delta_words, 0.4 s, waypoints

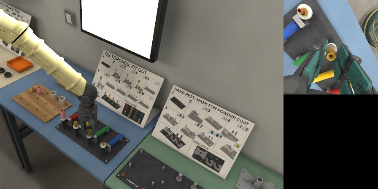R -161 903 779, 0 100 0, -100 0 -9, 24. Base. Camera 1026, 6 64 76, 100 -10 0

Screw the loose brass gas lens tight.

R left 1 ccw 22 B500500500
